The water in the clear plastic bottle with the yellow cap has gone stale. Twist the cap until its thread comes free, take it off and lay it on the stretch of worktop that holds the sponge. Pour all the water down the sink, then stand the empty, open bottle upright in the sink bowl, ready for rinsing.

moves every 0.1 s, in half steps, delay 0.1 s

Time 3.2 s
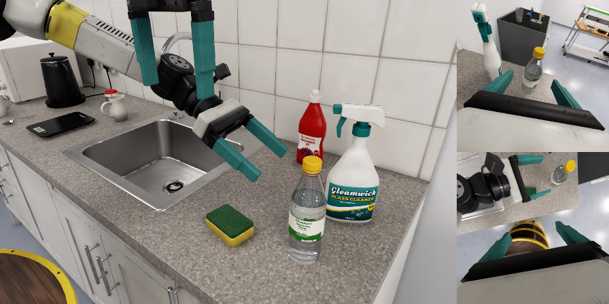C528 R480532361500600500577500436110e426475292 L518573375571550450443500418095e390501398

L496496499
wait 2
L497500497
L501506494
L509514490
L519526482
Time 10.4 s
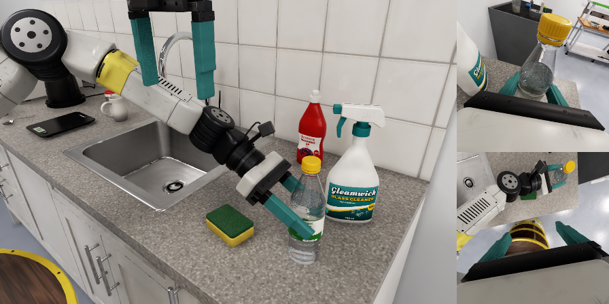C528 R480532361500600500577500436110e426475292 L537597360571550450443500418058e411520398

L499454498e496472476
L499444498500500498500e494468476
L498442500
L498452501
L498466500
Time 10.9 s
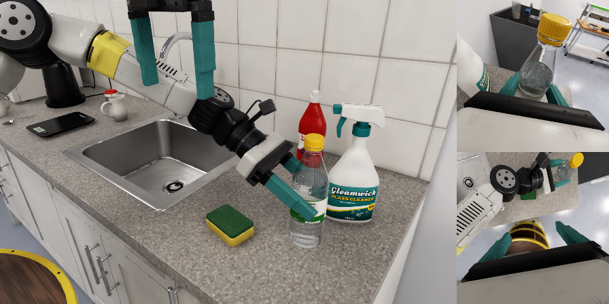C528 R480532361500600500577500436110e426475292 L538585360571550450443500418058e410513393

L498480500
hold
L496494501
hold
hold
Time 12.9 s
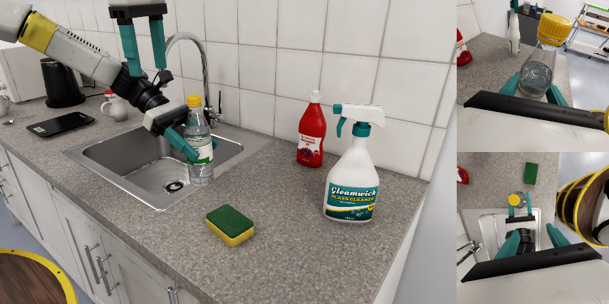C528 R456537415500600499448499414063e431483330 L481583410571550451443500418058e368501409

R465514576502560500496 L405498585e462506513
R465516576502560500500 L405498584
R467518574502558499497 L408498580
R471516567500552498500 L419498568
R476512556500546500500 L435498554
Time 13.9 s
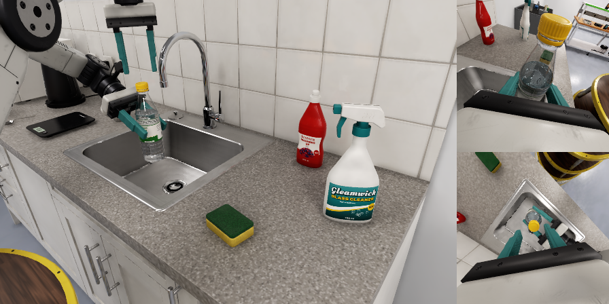C528 R443544444500600500403500475056e424503362 L447583441571550450443500418058e351504415

L500496498
hold
hold
hold
R500498494 L501496496
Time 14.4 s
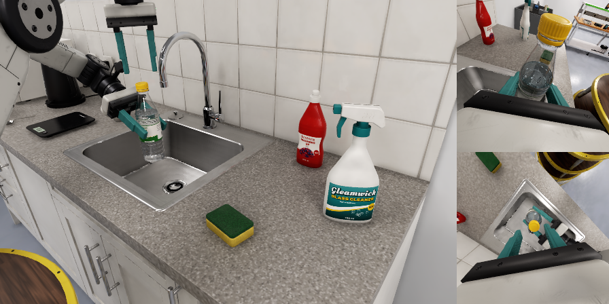C528 R443544445500600500403500475056e424504363 L447583441571550450443500418058e351504415

R500496492 L503496495
R500496492 L503496495
hold
hold
R500508494
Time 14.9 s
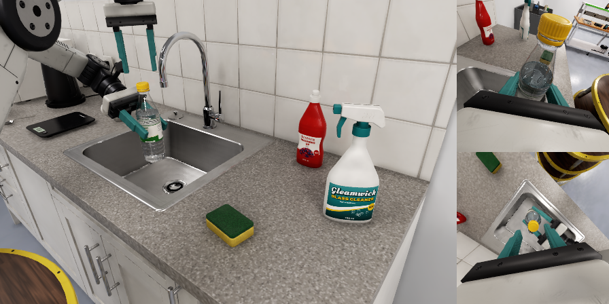C528 R443543444500600500403500475056e424503362 L448583440571550450443500418058e351504415

R500518494
R500532492
R500540492
R500532494
R499520496
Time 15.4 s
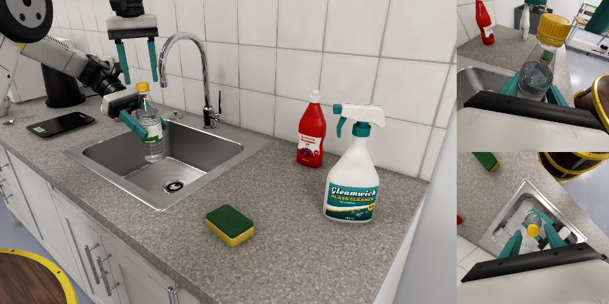C528 R443551443500600500403500475056e424500359 L448583440571550450443500418058e351504415

R501510496
hold
hold
R499498496500500500460
R499498496500500500460
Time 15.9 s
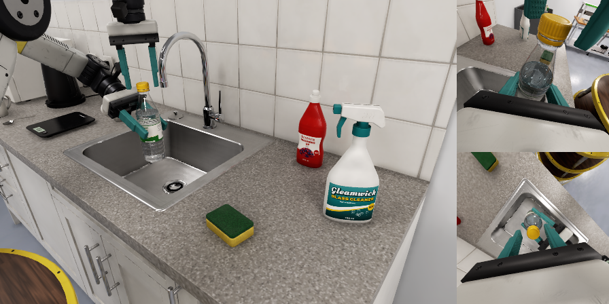C528 R443553443500600500403500475056e424499358 L448583440571550450443500418058e351504415

R499498496500500500460
hold
R501498496502500500460
R501498496502500500490
R501498496500500500490
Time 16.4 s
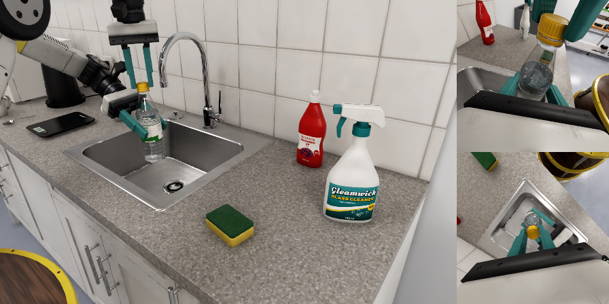C528 R443553443500600500403500475031e424499358 L448583441571550450443500418058e351504415

R499500496500500500490
hold
hold
R501498496
hold
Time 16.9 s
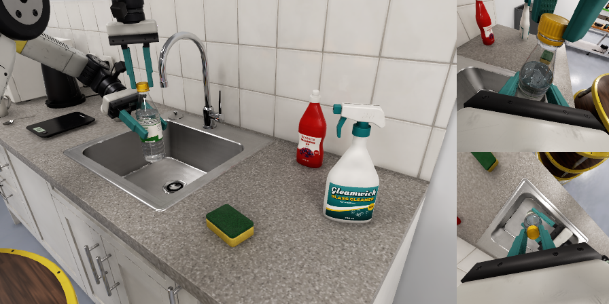C528 R443553443500600500403500475030e424499358 L448583440571550450443500418058e351504415

hold
hold
R499498496500486500500
R499498496500466500500
R499498496500444500500
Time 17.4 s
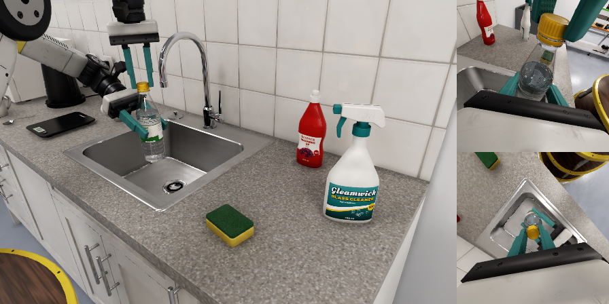C528 R443553443500600500405500469030e424499358 L448583441572550451444500417058e351504414

R499498496500424500500
R499498496500408500500
R499498496500396502500
R499500496500392502500
R499500496500392502500
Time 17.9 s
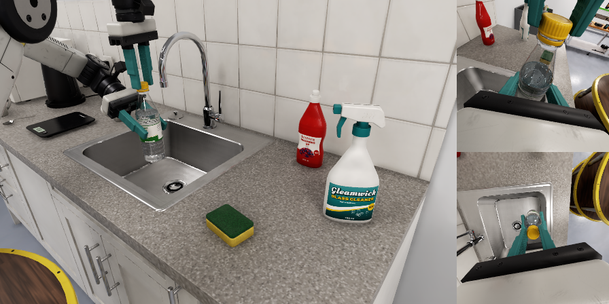C528 R443553443501600500456501410030e427499357 L448583440571550450443501418058e351504414

R498500493500392502500
R498500493498392501500
R498500493498392501500
R498500493498392501500
R498500491498392501500
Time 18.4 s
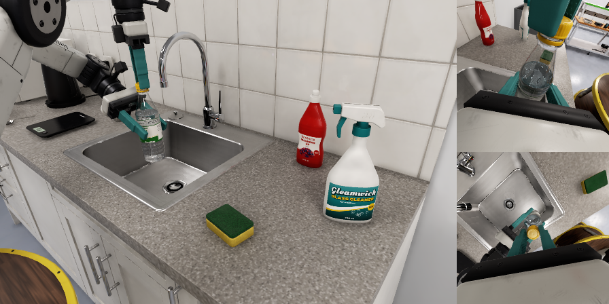C528 R443553444501600501554501416030e431499356 L448583440571550451442501418058e351504414

R498500491496392501500
R498500491496392501500 L500496500
R500500492498392500500
R500500492498392500500e523516508
R500500492496392499500
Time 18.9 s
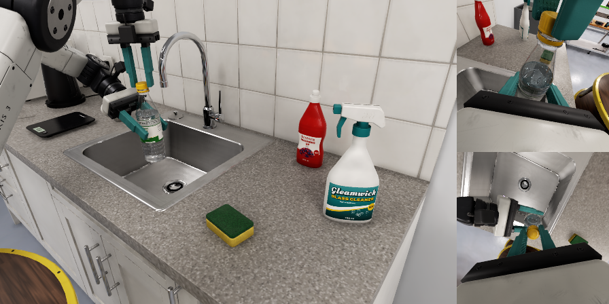C528 R443552444500600501600500502030e434500356 L448583440571551451442502418058e351503414

R502502492498392500500
R502502492498392500500
R502500492498394500500
R501502494498394500500
R501502494498392500500
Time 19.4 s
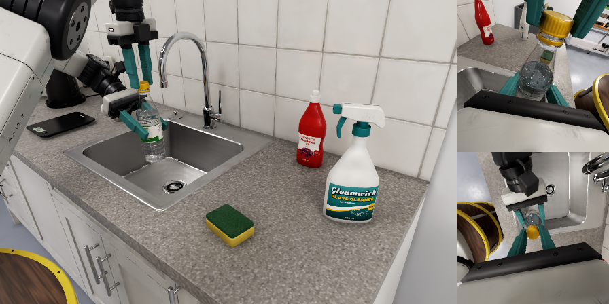C528 R443552444500600501542499591030e440503356 L448583440571551451443501418058e352503414

R503502495498392500500
R503502495500392500500
R503502495500396500500
R503502495500412500500
R503500497500434500500
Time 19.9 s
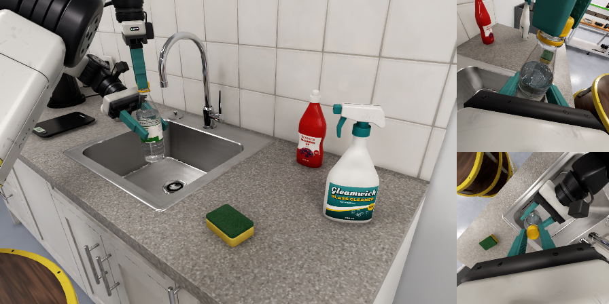C528 R443552443500600500456500590030e442505357 L448583440571551450443500418058e352504414

R503496495500464498500
R501490494
R501484496
R501482496
hold
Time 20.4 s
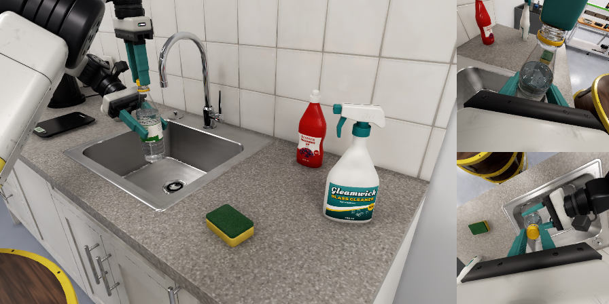C528 R443550443500600500437500578030e442505358 L448583440571550450443500418058e351504415

hold
R501498496
hold
R499496496
R499484496
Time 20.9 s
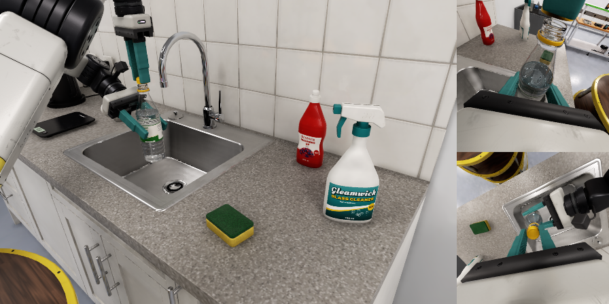C528 R443549443501600500437500578030e442505358 L448583440571550450443500418058e351504415

R503472495500502500500
R526472486500518500500
R551476476500536500500
R574484467500552500500
R588498460500564500500
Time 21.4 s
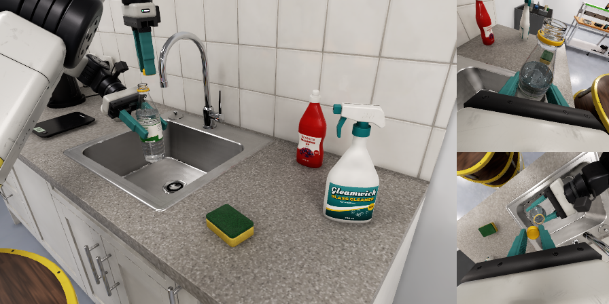C528 R450543440500600500452500588030e442505358 L448583440571550450443500418058e351504415

R593516459500568500500e549500467
R590532461500570500500
R588554462500570500500
R581574463500568500500
R577592465502566500500
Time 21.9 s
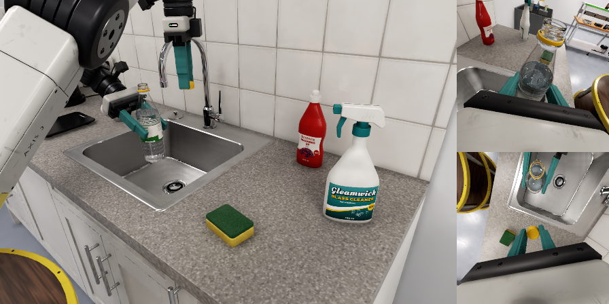C528 R475552431500600500516500599030e453504348 L448583440571550450443500418058e351504415

R572602468502562500500
R567606469500560500500
R567606469500560498500
R565606471500558498500
R561606472502554500500
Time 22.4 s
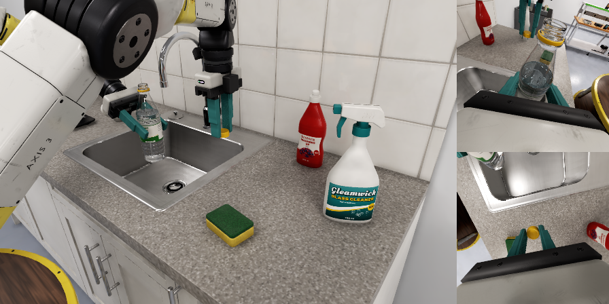C528 R495581423500600500568500573030e463505340 L448583440571550450443500418058e351504415

R549608477502542500500
R533606483500530498500
R516592492500516498500
R505574497
R499550498
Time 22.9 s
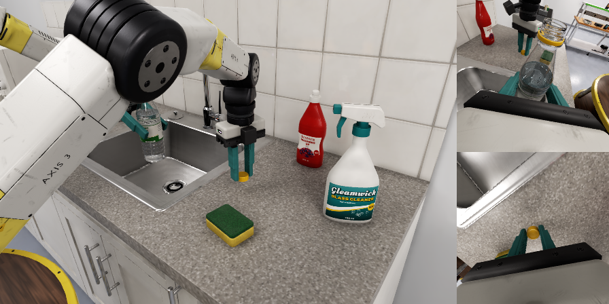C528 R504609419500600500587500550030e470513341 L448583440571550450443500418058e351504415

R499532498
R499524498
R499520498500500500525
R499510498
hold
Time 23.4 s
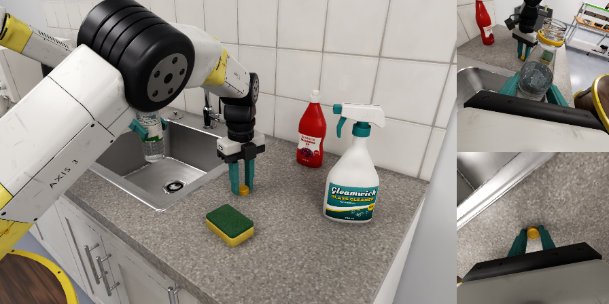C528 R504617419500600500587500550030e472516343 L448583440571550450443500418058e351504415

hold
hold
hold
hold
hold
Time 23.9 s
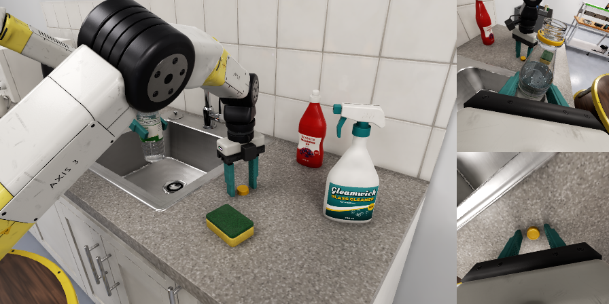C528 R504618419500600500586500550055e472516343 L448583440571550450443500418058e351504415

hold
hold
R498498500
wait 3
R499488498 L499496498495496503500
R498472500 L499498498490494506500
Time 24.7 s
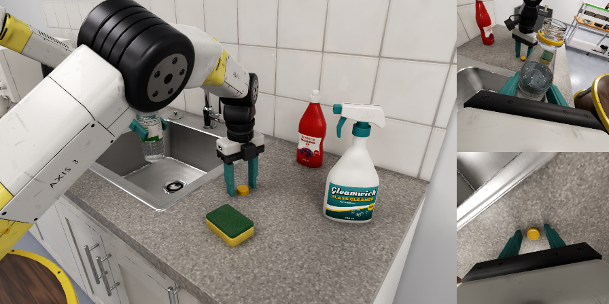C528 R504618419500600500586500550055e472516343 L448583440571550450443500418058e351504415

R498448500500502500500 L501498496484490508500
R500428498500506500500e494486490 L500498498475486510500
R501414496500516500500 L499500498466480514500
R502408499500530500500 L499502498458476518500
R500410502500540500500 L501504496453474521500
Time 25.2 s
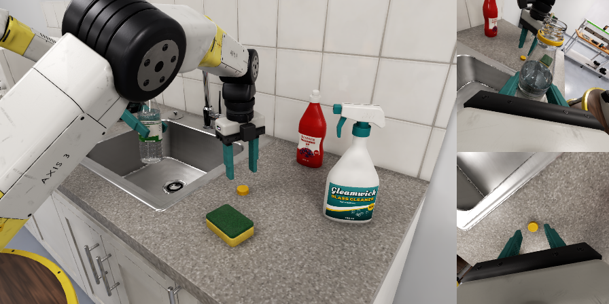C528 R504602419501600500589500545055e470511340 L448583440572546449454478414058e352505415

R501414502500548500500 L500508498449474524500
R502416500500550502500 L501510496447474524500
R502418500500550502500 L501510496447474524500
R502420500500550500500 L499510496447476524500
R502420500500550500500 L499510498449480524500
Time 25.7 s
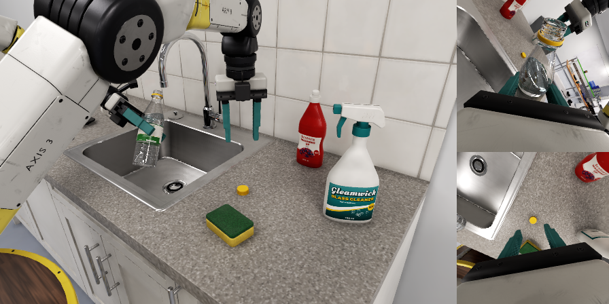C528 R505579420500600500600500503055e464507342 L449586440576538447484432429058e354508418

R502422500500548500500 L500512498453482523500
R502428499500544500500 L500510498456484520500
R500446498500532500500 L499510496458486518500
R499466498500520500500 L499508498463488518500
R500484498500510500500 L500508498467490517500
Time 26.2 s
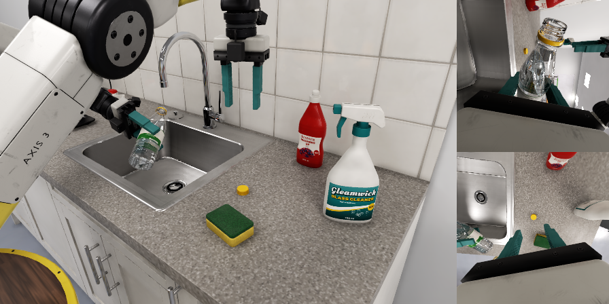C528 R505559421500600500593500462055e460507346 L449590440578529445510407465058e356513422

L500506498472490514500
R499500496 L500506498475492510500
L499504496479494509500
L499504496481496510500e513510505
L499502498484496508500e513510505
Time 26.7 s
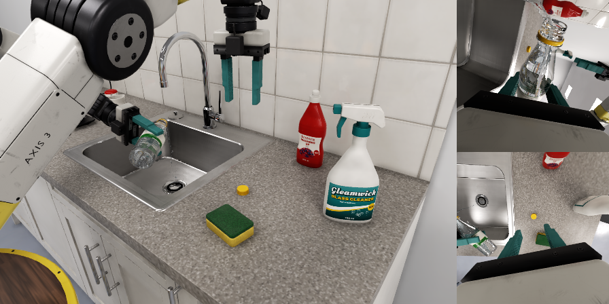C528 R506558421500600500591500458055e460508347 L449592440579525445524403492058e357516424

L500502498484496508500
L500502498484496508500
L499502498486496507500
L499502498486496505500
L499502498488496505500
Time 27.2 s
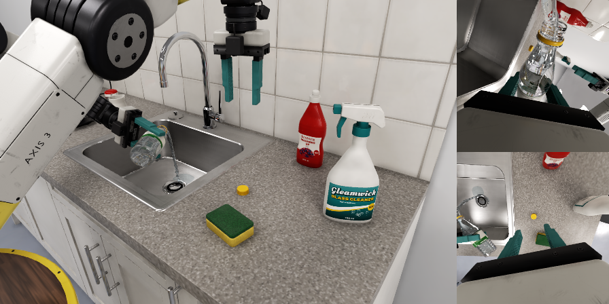C528 R506558421500600500591500458055e460508347 L449593440580522444532405507058e359517425

L500502498488498505500
L500502498488498505500
L499504498488496505500
L499502498488496505500
L499502498488498507500
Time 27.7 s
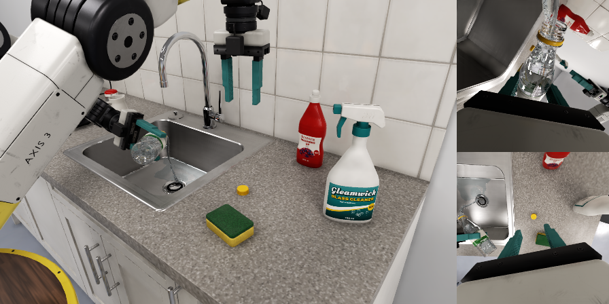C528 R506558421500600500591500458055e460508347 L449595440580520444536409519058e359519426

L501500496488498505500
L501498496488498505500
L499498498488498505500
L499498498488498505500
L499498498488498505500
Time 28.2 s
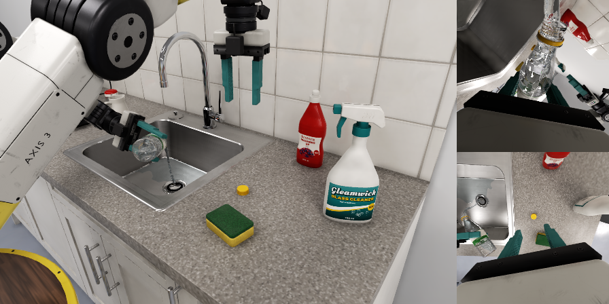C528 R506558421500600500591500458055e460508347 L449595440581518443540414531058e360520426

L500496498488498505500
L501496496488498507500
L499498496488496507500
L499498498488496505500
L498498500488498505500
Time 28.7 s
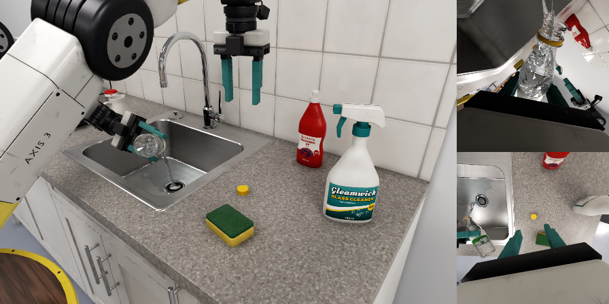C528 R506558421500600500591500458055e460508347 L449595440581516444545421543058e360521427

L500496498488498505500
L501496496488498505500
L499498496488498505500
L499498498491500504500
L499498498493500504500
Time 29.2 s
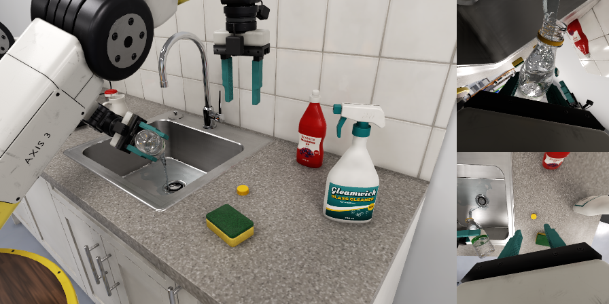C528 R506558421500600500591500458055e460508347 L449595440581513443547428551058e361521427

L499498498493498504500
L499498498491498504500
L500498500493498502500
L500498498495500503500
L499498498495500503500
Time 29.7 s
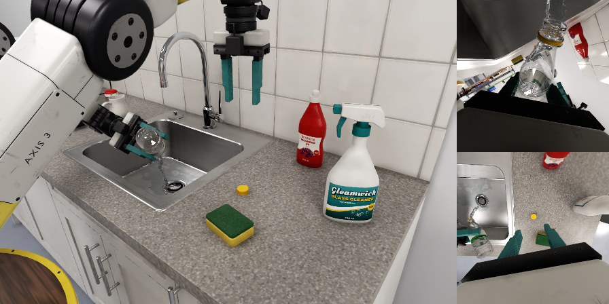C528 R506558421500600500591500458055e460508347 L449595440581512443549434557058e361522427

L499500498495500503500
L499500498496498501500
L501498496496500501500
L501496496496500501500
hold
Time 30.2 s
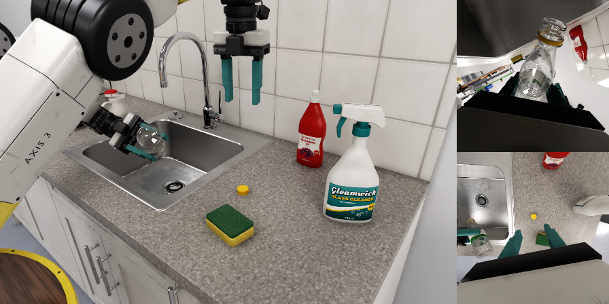C528 R506558421500600500591500458055e460508347 L449595440581511443550438560058e361522428

L499498498
hold
hold
hold
hold
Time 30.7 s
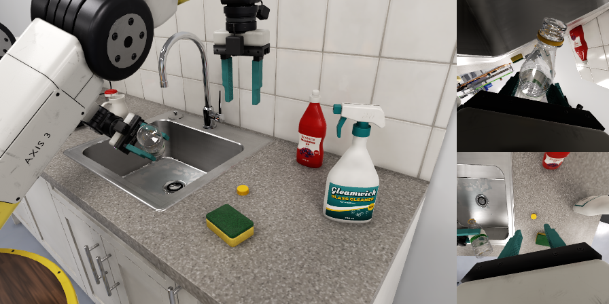C528 R506558421500600500591500458055e460508347 L449595440581511443550439561058e361522428

hold
hold
hold
hold
L500498500511502497500
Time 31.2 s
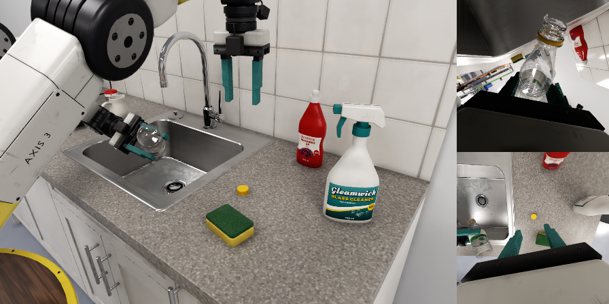C528 R506558421500600500591500458055e460508347 L449595440581511443550439561058e361522428

L500498502523504489500
L503498505542508480500
L504498509559512471500
L505498512570514466500
L505500512575516463500
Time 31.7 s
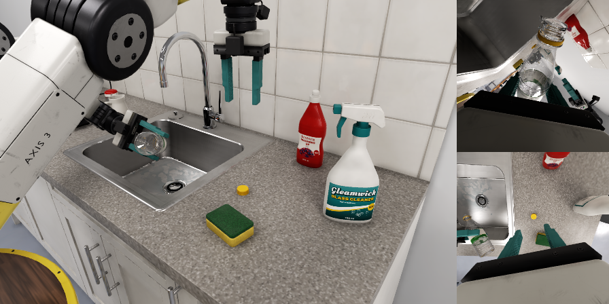C528 R506558421500600500591500458055e460508347 L450595441580516442543417536058e361522427

L507500514577520464500
L508500516577522464500e507498498
L506500518578524462500
L506504516578526462500
L506510516575528463500
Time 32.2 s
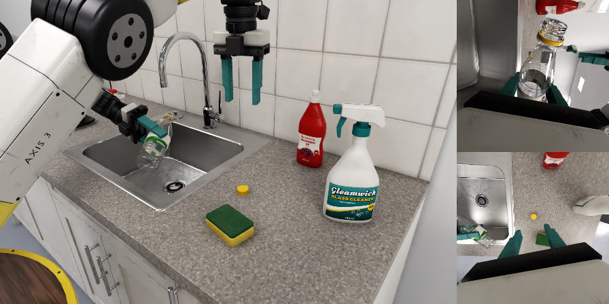C528 R506558421500600500591500458055e460508347 L451595446577530444509407464058e360520427

L504518516575530465500
L503526513575532465500
L502536509575534465500
L502552509570536466500
L502564507565534471500
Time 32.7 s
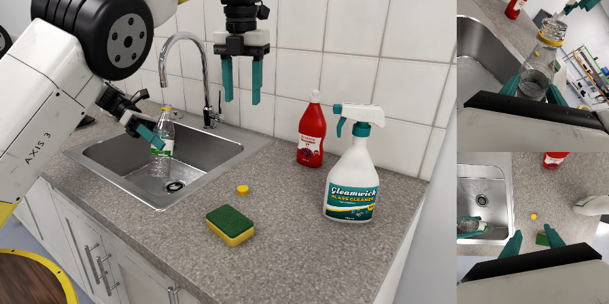C528 R506558421500600500591500458055e460508347 L453602450573543447465457417058e359522428

L501572504549526477500
L500580502532516485500
L500588500516508492500e515556524
L500592498507502498500
R499500496 L500576498
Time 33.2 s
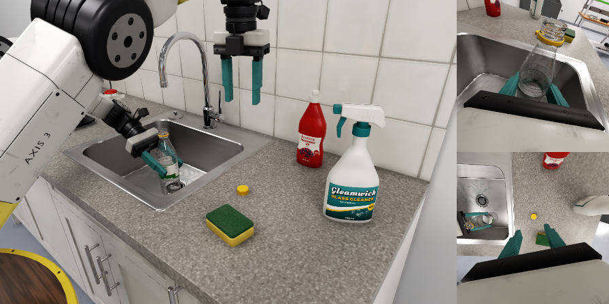C528 R506558421500600500591500458055e460508347 L453623452571550450443499418058e359534434

L498554500
L499534498
L499524496
L500520498
L500516500
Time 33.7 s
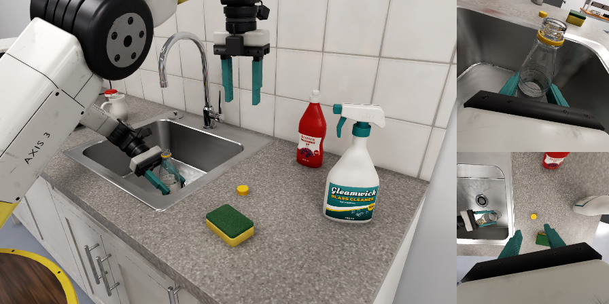C528 R506558421500600500591500458055e460507347 L453637452571550450443500418058e361544437

L500510498
hold
hold
R499500498 L499502498
hold
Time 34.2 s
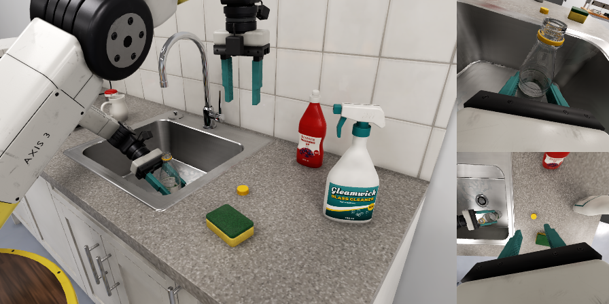C528 R506558421500600500591500458055e460508347 L453639452571550451443500418058e361545438

hold
L499504498500500500540
L499502498500500500540
L499502498500500500540
L499504498500500500540
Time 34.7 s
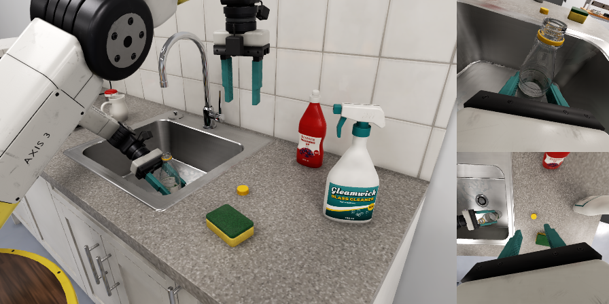C528 R505558421500600500591500458055e460508347 L453639452571550450443500418058e361545438

L500500498500500500532
hold
L499496498
L494492500
L486482507
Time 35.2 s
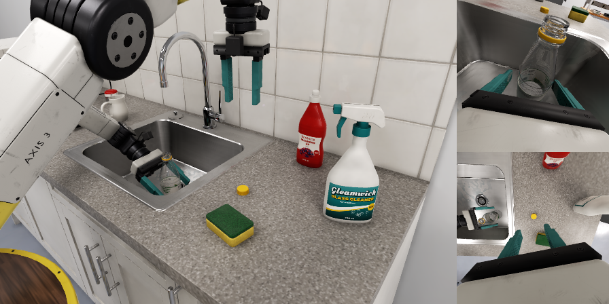C528 R505558421500600500591500458055e460508347 L453640452571550450443500418100e361546438

L471468516
L461456523
L456446528
L459438525
L459428523
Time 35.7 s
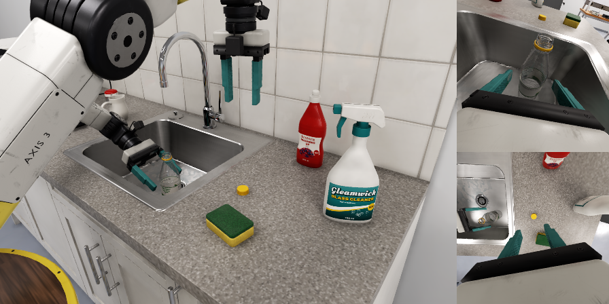C528 R505558421500600500591500458055e460508347 L445631458571550451443500418100e356540436

L463420518
L464414512
L468410506
L468408504e489454477
L468410504e491458477
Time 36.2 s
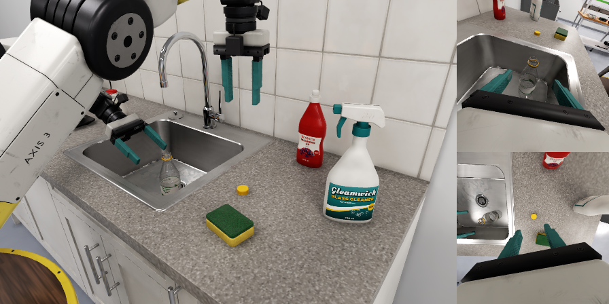C528 R505558421500600500591500458055e460508347 L435609463571550451443500418100e349527431

L472416503e491466479
L477428502
L483448502
L488468499
L495484497
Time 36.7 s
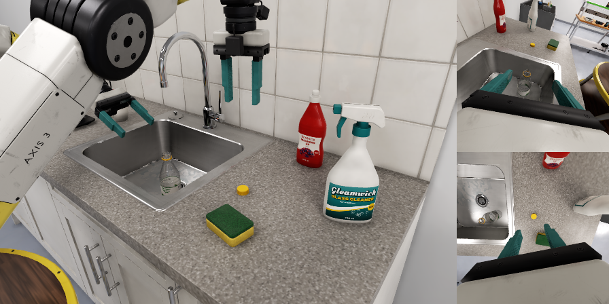C528 R505558421500600500591500458055e460508347 L428589464571550451443500418100e346517425

hold
hold
hold
hold
hold
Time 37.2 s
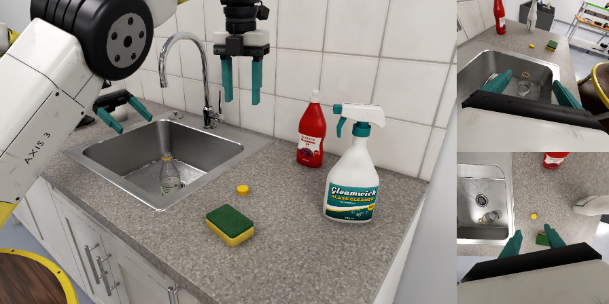C528 R505558421500600500591500458055e460508347 L427587464571550450443500418100e346516425

L499500498
hold
hold
L500498498
hold
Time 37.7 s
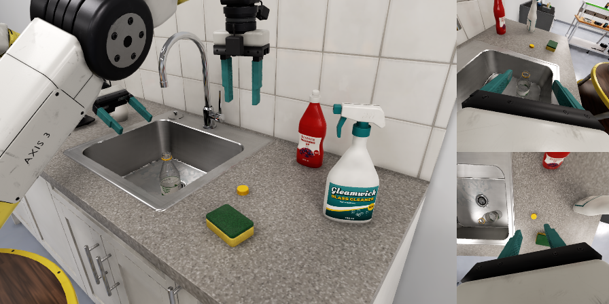C528 R505558421500600500591500458055e460508347 L427587464571550450443500418100e346516425

hold
hold
hold
hold
hold
